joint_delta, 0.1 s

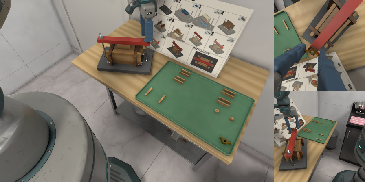R joints 2 52 87 0 40 48, 651 -25 966, 0 0 -100, 77 63 0, 42. Torso joints 334. Camera 47 -293 1412, 53 29 -80, 43 -90 -5

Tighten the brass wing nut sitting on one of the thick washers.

R505505489501506647494
